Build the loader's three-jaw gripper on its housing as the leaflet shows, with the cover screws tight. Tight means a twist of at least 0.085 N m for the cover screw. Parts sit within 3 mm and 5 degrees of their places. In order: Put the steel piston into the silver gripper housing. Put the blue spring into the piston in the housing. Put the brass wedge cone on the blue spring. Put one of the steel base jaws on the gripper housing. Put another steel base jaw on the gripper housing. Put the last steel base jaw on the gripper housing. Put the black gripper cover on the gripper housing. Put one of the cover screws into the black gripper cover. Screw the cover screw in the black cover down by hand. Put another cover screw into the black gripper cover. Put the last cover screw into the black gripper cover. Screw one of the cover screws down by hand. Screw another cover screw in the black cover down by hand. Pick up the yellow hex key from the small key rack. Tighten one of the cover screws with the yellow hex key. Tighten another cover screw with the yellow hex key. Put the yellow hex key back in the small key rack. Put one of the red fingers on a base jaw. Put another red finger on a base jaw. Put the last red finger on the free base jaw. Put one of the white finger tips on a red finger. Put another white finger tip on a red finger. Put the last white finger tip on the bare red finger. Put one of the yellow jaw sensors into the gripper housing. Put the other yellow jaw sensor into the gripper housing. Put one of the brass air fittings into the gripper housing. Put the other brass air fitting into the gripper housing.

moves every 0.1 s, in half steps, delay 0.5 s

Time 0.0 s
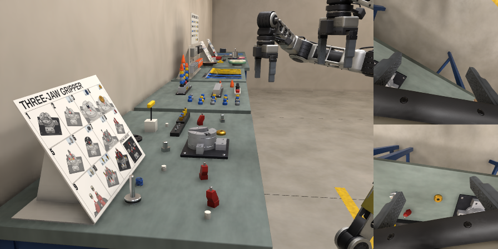C515 R575548583500600500522500402110e623523627 L605526500500600500522500402110e640500444

hold
B503500499
B510500495
B519500490
B529500485
B538499481
B546499477
R498502502 B553499474
B558499471
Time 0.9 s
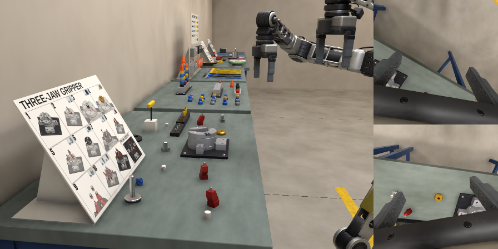C515 R573547584500600500521500402110e622523627 L602526500500600500521500402110e638500444

B563498469
L500500502 B566498467
B568498466
B569497465
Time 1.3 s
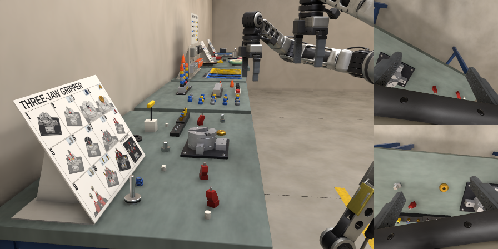C515 R557548589500600500514500401110e609523629 L580526504500600500514500401110e611500445

R502500500 B568497466
B565498467
B561499469
B557499471
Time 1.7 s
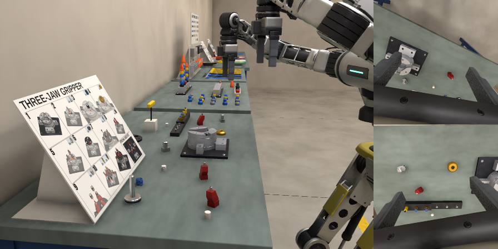C515 R539548597500600500506500400110e596523632 L554526510500600500506500400110e585500448

B551498474
B544499478
B536499482
R500498498 B527500486
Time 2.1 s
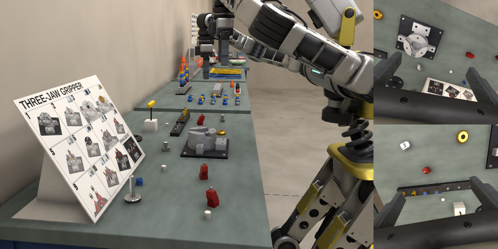C515 R518548609500600500495500400110e579523637 L524526520500600500495500400110e548500456

B517500491
B508500496
hold
hold
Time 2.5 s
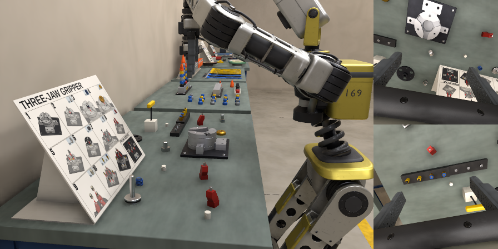C515 R503548619500600500487500401110e564523644 L502526530500600500487500401110e516500465

hold
hold
L493506484500500500497e504496482
L487512465500500500491e506490460
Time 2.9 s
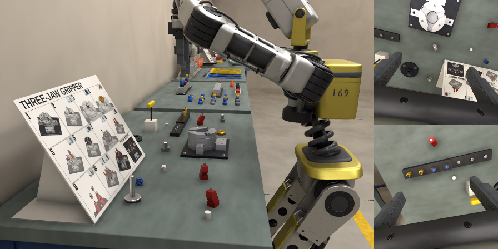C515 R500548621500600500486500401110e561523645 L497526533500600500486500401110e511500468

L480522445e512484439
L475530432500500500494e519484428
L472532425e515500427
L473530423500500500495e510518431
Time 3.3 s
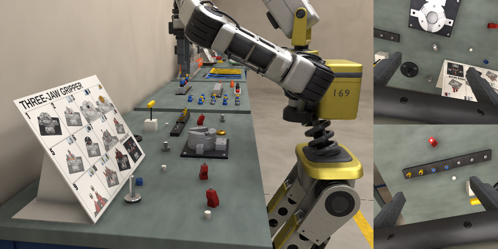C515 R500548621500600500486500401110e561523645 L498526532500600500486500401110e511500467

L473532423e507526434
L473532423500500500494e510528439
L472530425e511526443
L472530425500500500494e513526447
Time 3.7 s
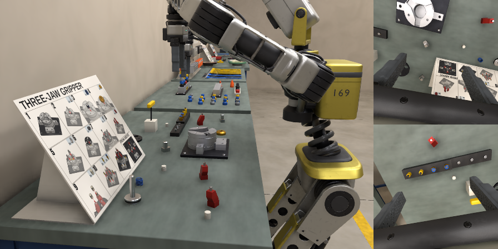C515 R500548621500600500486500401110e561523645 L493532520500600500486500401095e513497456

L472530427
L470532425498500500494
L472530425
L472528427500500500494
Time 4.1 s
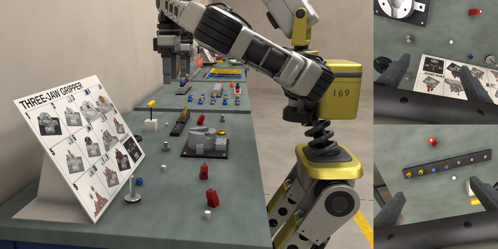C515 R500548621500600500486500401110e561523645 L487539503500600500486500401084e516502441

L472530427
L472532427500500500495
L472532425
L474534425498500500493e522516470
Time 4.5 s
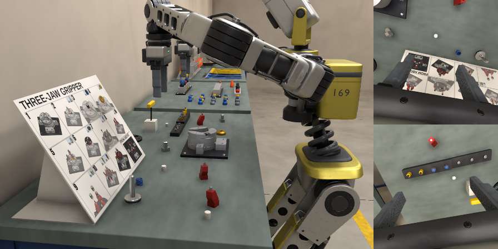C515 R500548621500600500486500401110e561523645 L480546485500600500485500401072e520509427

L476534426
L476532426500498502494
L474542427
L476552436500500500495
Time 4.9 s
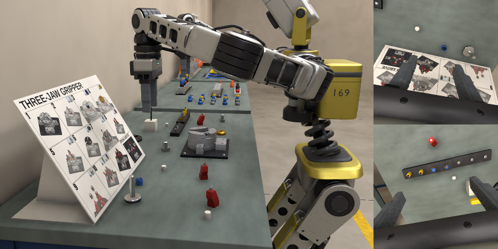C515 R500548621500600500486500401110e561523645 L474553469500600501485501401061e524515419

L481564451
L487570465498500500497
L491562476
L493544484
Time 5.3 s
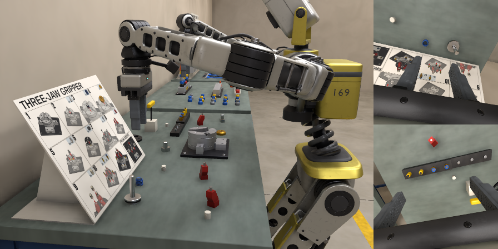C515 R500548621500600500486500401110e561523645 L469561452500600500486500401048e528519414

L497524493
hold
hold
hold
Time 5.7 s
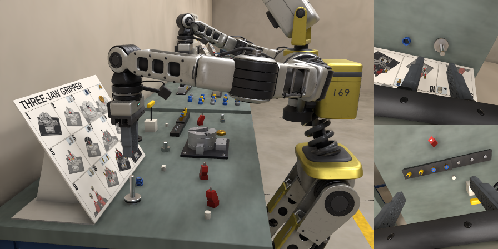C515 R500548621500600500486500401110e561523645 L466575444501600500486500401040e530525412

hold
L501506496500500500503
L503514495500500500493
L504526493
L504532493500500500496
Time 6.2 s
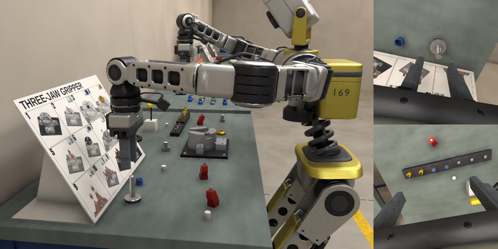C515 R500548621500600500486500401110e561523645 L465578443500600500486500401040e530526412

L501538494
L500538498
L500530500
L502520502
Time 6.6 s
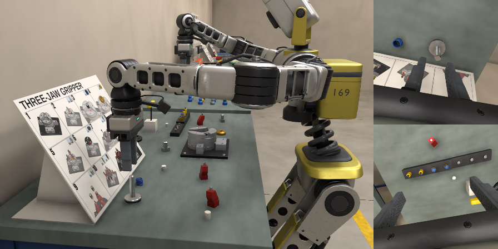C515 R500548621500600500486500401110e561523645 L466581442500600500486500401033e530527411

L502510502
L500504500500500500503
hold
L500500500500500500496
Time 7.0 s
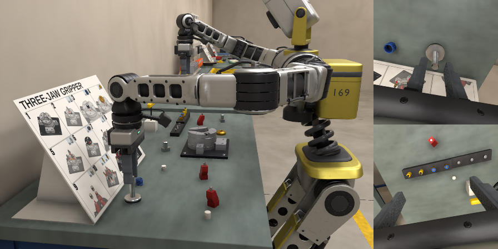C515 R500548621500600500486500401110e561523645 L466588441501600500486500401029e531529411

hold
hold
L500500500500500500472
hold
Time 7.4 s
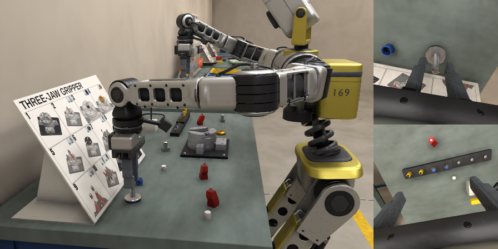C515 R500548621500600500486500401110e561523645 L466590442500600500486500401032e531530411

hold
hold
hold
hold
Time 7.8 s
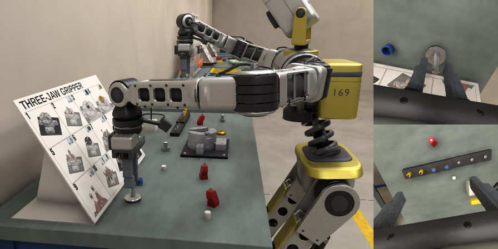C515 R500548621500600500486500401110e561523645 L466590442500600500486500401014e531530411

L502480500
L504460501e507482497
L507434504e509474496
L513416507
L524418523
L534434542
L543456558
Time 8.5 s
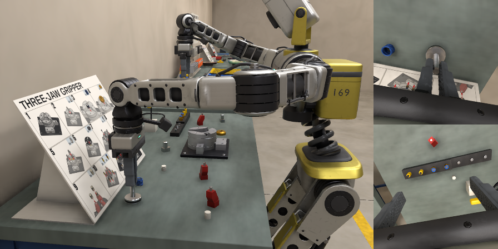C515 R500548621500600500486500401110e561523645 L466589442501600500486500401011e531529410

L550476567
L550490573502500500500
L550494575e492488509
L550496575
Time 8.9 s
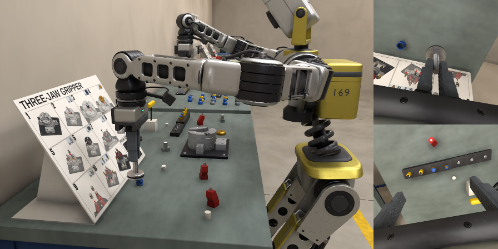C515 R500548621500600500486500401110e561523645 L470571445500600500486500401011e533523410

L550496575
L550496575
L550494575
L550496577e471480535
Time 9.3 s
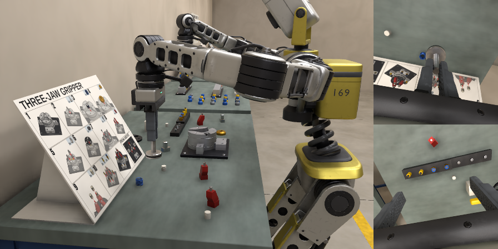C515 R500548621500600500486500401110e561523645 L481566460500600500486500401011e532521410

L549496579e467478540
L552496578e466478546
L554496578e465478552
L556496579e466478558
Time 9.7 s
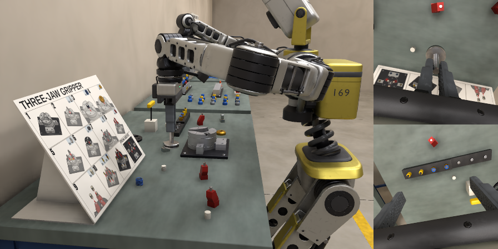C515 R500548621500600500486500401110e561523645 L490566474500600500486500401011e529520414

L554498578e467478565
L552500576
L549498571
L540498557
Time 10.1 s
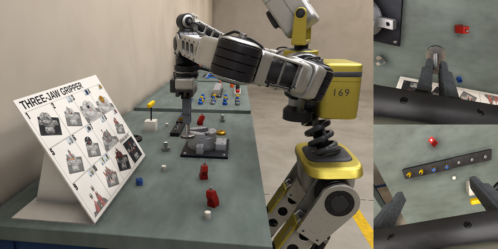C515 R500548621500600500486500401110e561523645 L501565491500600500486500401011e522515422

L527498540
L514498521
hold
hold
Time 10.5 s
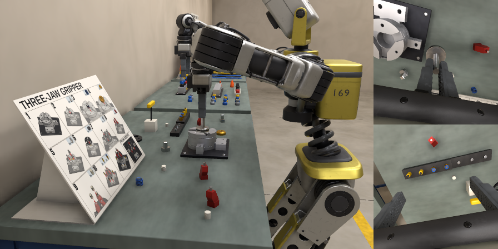C515 R500548621500600500486500401110e561523645 L514565510500600500486500401011e513510440

hold
L496500511
L493500523
L489502536
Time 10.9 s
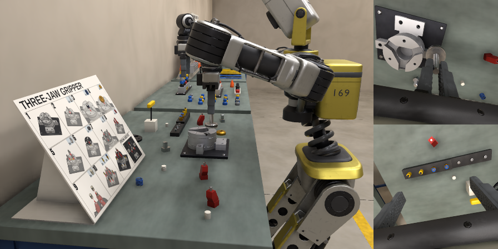C515 R500548621500600500486500401110e561523645 L519565517500600500486500401011e511508446

L485502544
L484502548e492494549
L486506548
L487514546
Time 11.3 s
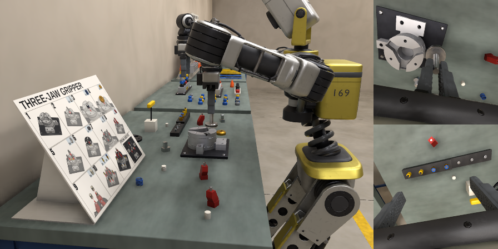C515 R500548621500600500486500401110e561523645 L519565519500600500486500401011e510508448

L488522540
L490522529
L494520517
L496512509
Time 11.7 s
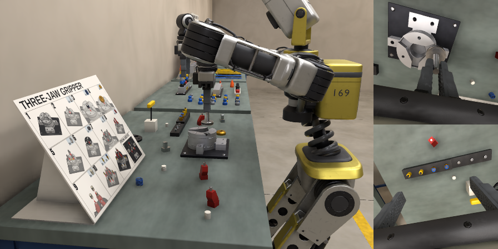C515 R500548621500600500486500401110e561523645 L516565529500600500486500401011e508508458

hold
hold
hold
hold
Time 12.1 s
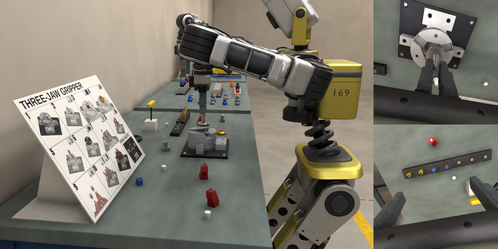C515 R500548621500600500486500401110e561523645 L513569536500600500486500401011e507510464

L500502500
L500508500
L502516500
L502520502
L500522502
L500520500
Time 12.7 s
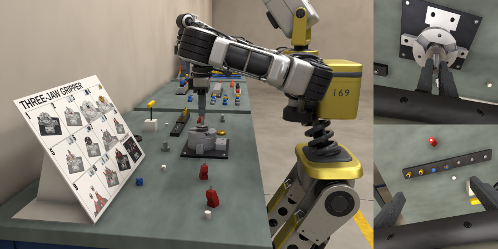C515 R500548621500600500486500401110e561523645 L513571537500600500486500401011e506511465

L500514500
L500510500
hold
hold
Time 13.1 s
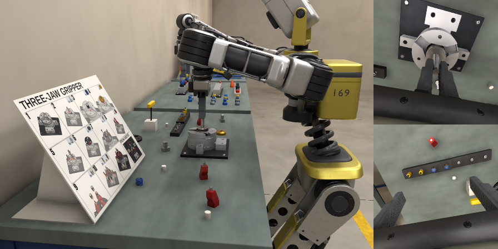C515 R500548621500600500486500401110e561523645 L513574537500600500486500401011e506512466

hold
hold
L500502500
L500506500
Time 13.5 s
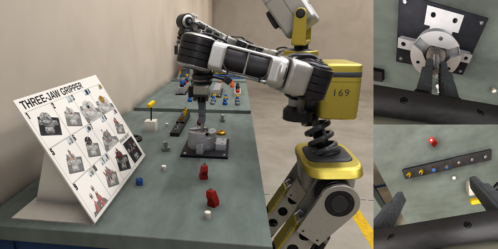C515 R500548621500600500486500401110e561523645 L513578537500600500486500401011e505514466

L502512500
L502514498
L500516498
L500516500
L500516500
L500514500
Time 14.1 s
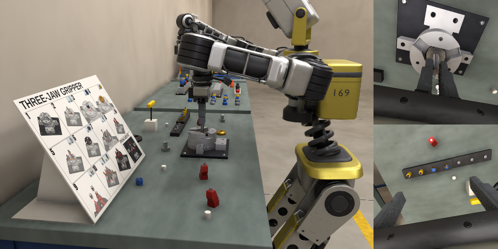C515 R500548621500600500486500401110e561523645 L513579537500600500486500401011e505515466

L500512500
L502508500
L502504500
hold
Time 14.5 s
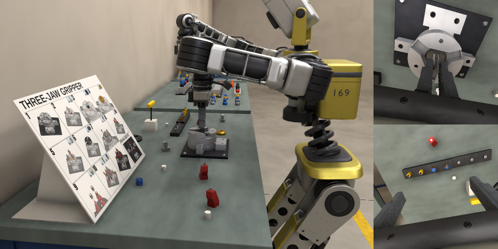C515 R500548621500600500486500401110e561523645 L513582537500600500486500401011e505517466

hold
L502504500500500500514
L500502500500500500513
hold
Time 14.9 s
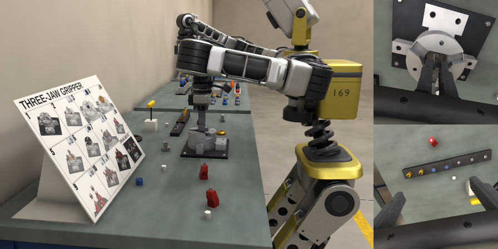C515 R500548621500600500486500401110e561523645 L513584537500600500486500401011e505518466

hold
hold
hold
L500482500
L498462500500500500506
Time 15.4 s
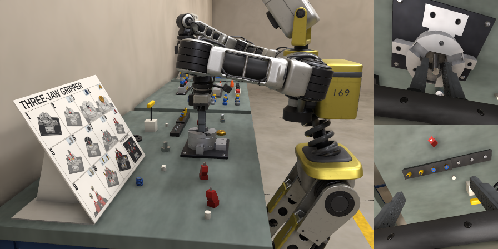C515 R500548621500600500486500401110e561523645 L513584537500600500486500401024e505518467

L495442493e509466487
L489434482500500500505e511464476
L474452458e509480453
L460482437e509498435
L452500425
L452504425498500500503
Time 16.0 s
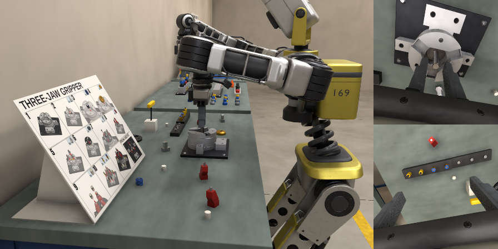C515 R500548621500600500486500401110e561523645 L513577537500600500486500401030e506514465

L454504425
L456506426500500500500
L456506424
L456504424500500500503
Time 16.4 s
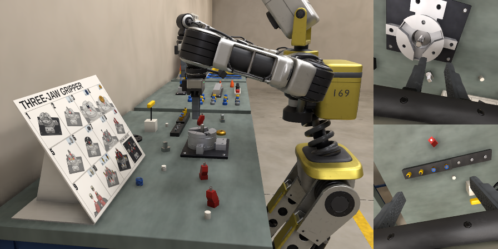C515 R500548621500600500486500401110e561524645 L505571525500600500486500401031e508512452

L454504425e525506448
L454506425
L452502425
L452502425498500500503
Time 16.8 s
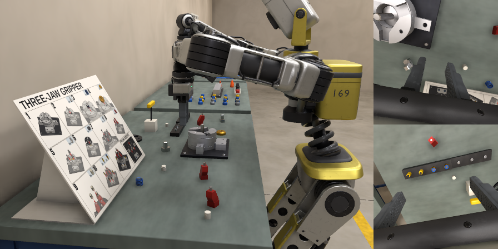C515 R500548621500600500486500401110e561524645 L495572508500600501486501401034e512516438

L453502427
L455508428
L460526435
L464546444
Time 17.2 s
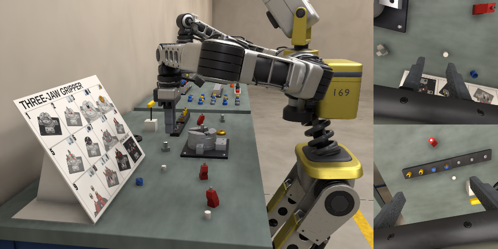C515 R500548621500600500486500401110e561523645 L487573494500600501486501401037e516517429

L468560449
L469564453
L475554464
L482538476e500510498
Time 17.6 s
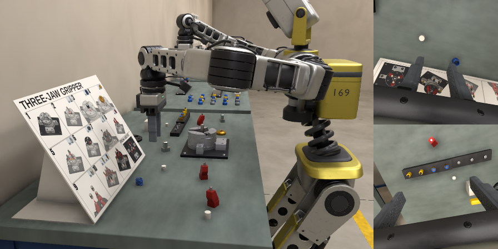C515 R500548621500600500486500401110e561523645 L476576476500600500485500401040e521521421

L490518488
hold
hold
hold
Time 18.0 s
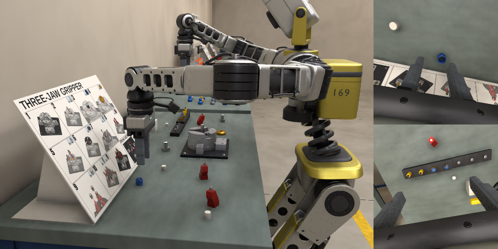C515 R500548621500600500486500401110e561523645 L469588466501600500485500401040e522527419

hold
hold
L502500502
hold
hold
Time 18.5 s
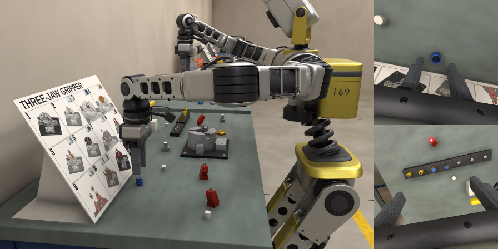C515 R500548621500600500486500401110e561523645 L468591465500600500486500401040e522527419

hold
L498508498500500500495
L498516498500500500492
L498526500
L496532499
L498530500
L498522498
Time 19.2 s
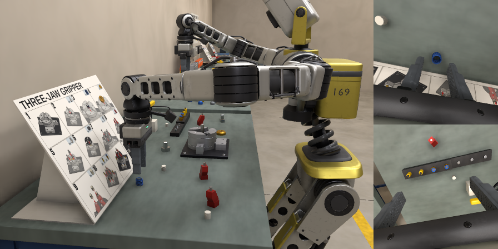C515 R500548621500600500486500401110e561523645 L468591465500600500486500401040e522527419

L498512500
L500504500
hold
hold
